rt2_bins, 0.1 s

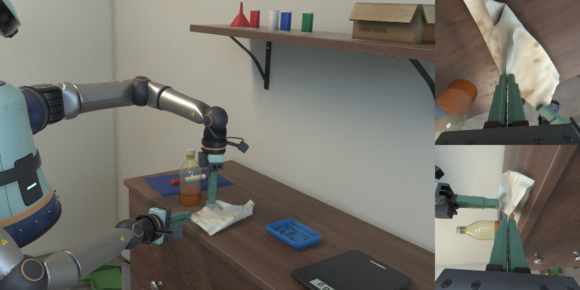R 435 237 37, 36 92 -17, -6 -16 -99, 2. L 483 333 55, -1 -1 -100, 40 -92 1, 2. Camera 727 -935 581, -17 95 -28, 98 19 3

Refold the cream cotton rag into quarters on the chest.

0 128 128 129 129 128 127 255 129 128 129 128 128 127 255
